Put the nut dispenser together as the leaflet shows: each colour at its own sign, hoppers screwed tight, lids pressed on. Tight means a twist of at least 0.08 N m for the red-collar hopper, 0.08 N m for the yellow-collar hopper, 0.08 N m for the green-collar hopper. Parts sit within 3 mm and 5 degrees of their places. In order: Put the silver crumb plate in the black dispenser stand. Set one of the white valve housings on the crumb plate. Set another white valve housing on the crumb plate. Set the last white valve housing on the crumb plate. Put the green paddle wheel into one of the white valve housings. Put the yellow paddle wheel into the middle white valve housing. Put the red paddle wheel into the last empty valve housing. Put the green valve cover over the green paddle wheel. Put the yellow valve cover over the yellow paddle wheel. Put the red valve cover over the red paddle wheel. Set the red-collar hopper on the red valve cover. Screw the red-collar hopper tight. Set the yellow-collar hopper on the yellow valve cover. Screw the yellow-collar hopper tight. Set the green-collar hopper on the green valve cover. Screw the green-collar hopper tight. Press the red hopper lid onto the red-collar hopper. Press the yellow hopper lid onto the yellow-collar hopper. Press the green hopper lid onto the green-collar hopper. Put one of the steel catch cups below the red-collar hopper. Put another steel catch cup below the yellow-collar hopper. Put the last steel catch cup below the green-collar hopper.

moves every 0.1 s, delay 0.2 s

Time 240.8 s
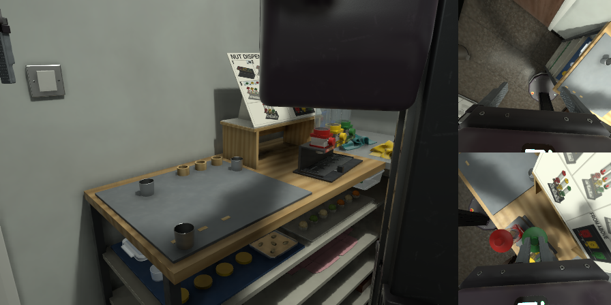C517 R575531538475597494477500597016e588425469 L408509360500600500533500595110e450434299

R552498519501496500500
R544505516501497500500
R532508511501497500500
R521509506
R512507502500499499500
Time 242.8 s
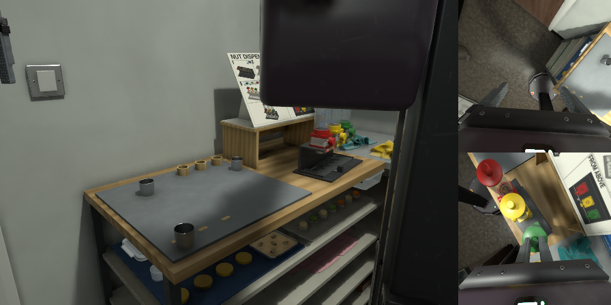C517 R607533551477597491467501595016e588440481 L408509360500600500532500595110e450434299

R499505498
R500506498
R501506498
R501506498
R501508498
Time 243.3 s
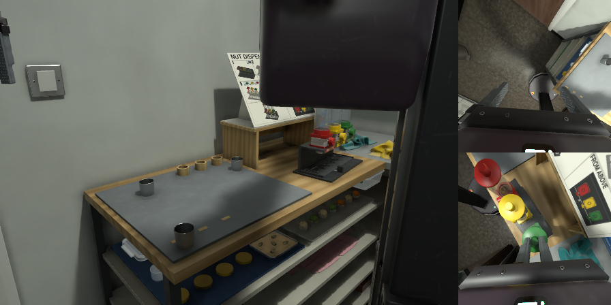C517 R605535551477597491467500595016e588441481 L408509360500600500532500595110e450434299

R500509498
hold
R500508498
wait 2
R500504498
R500501498500500500515
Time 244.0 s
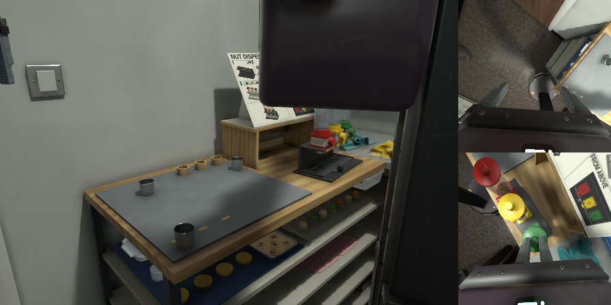C517 R606535551476597492468500595016e588442482 L408510360500600500532500595110e450434299

hold
hold
hold
hold
hold
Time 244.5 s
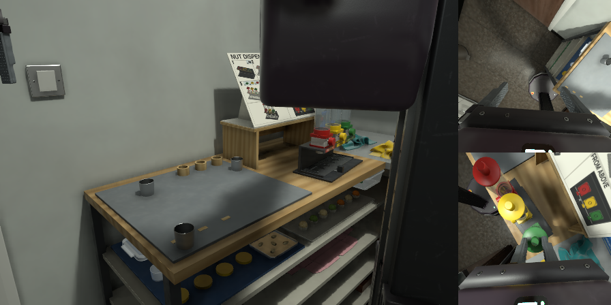C517 R606536551476597492468500595031e589441481 L408509361500600500533500595110e450434299

R501496498
R501488498
R501480498
R501480498
R500484499
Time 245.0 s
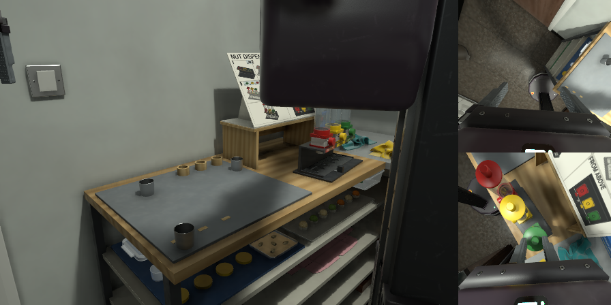C517 R606533551476597492468500595031e588440481 L408509360500600500532500595110e450434299

R500491499
hold
hold
hold
R500499498 B499500499
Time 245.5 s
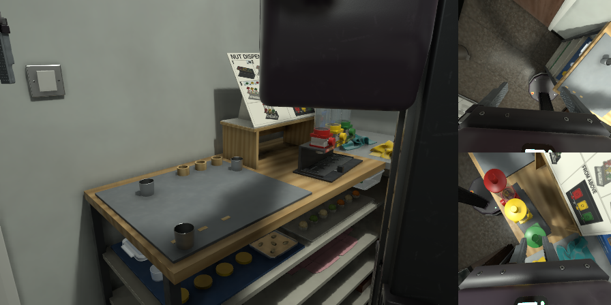C517 R606527551476597492468500595031e587436479 L408509360500600500532500595110e450434299

B492503490
B479509473
B466514456
B458518445
B455520441
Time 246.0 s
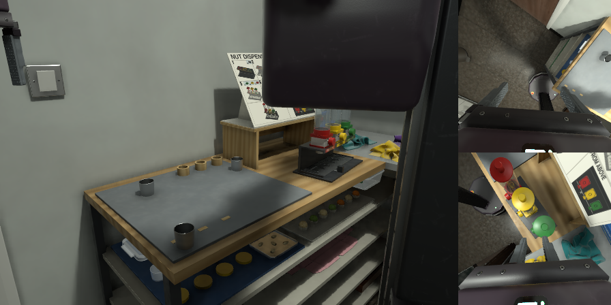C517 R618528544477597493473501596031e595436475 L411510365501600499538500593110e451434300

B457519445
B466514456
B479508472
hold
hold
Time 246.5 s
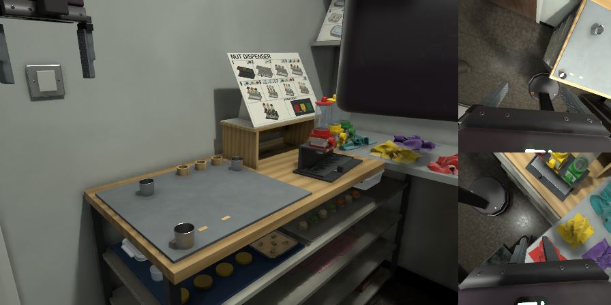C517 R672527507474597499492499600031e633436446 L434508372499600500555500584110e457434304

hold
hold
hold
hold
hold
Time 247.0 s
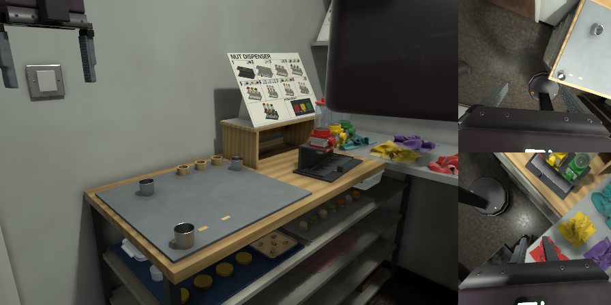C517 R670528509475597498493500600031e636436444 L431510375500600499555500583110e457434305

hold
hold
hold
R485499499500503502500
R469498499500506505535
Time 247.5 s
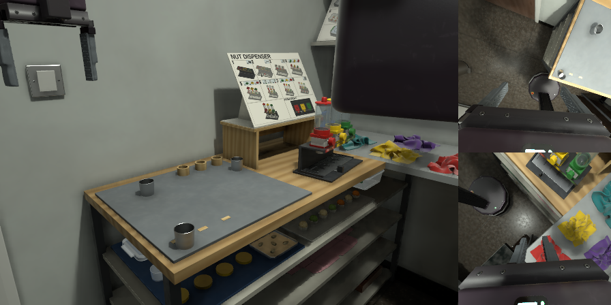C517 R671527508475597498493500600031e636436443 L432509374500600500555500583110e457434304

R455498501500509507500
R445498504500511508500
R440499505501512509500
R439500505501512509500
R438499505502512509500
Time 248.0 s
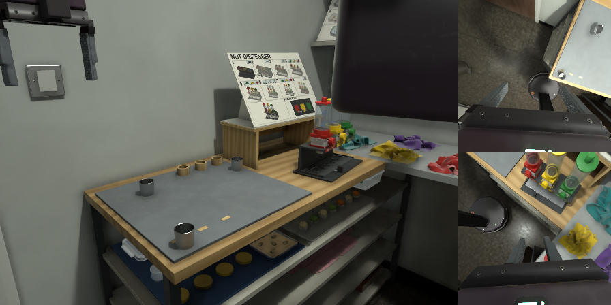C517 R649527509465594503508500600046e637432438 L432509373500600500555500583110e457434304

R437497504502512509500
R438496503503512509500
R439497504503512509500
R439498505503512509500e512518493
R437499505504512509500e510519498
